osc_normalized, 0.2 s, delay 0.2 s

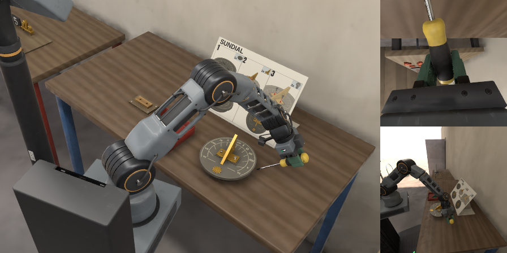R 472 -408 968, 1 -59 -80, 100 1 0, 29. Base. Camera -570 -413 1982, 69 27 -67, 39 -92 3

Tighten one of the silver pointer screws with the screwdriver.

[0.000, 0.000, 0.000, 0.000, 0.000, 0.000, 1.00, 0.000, 0.000, 0.000]
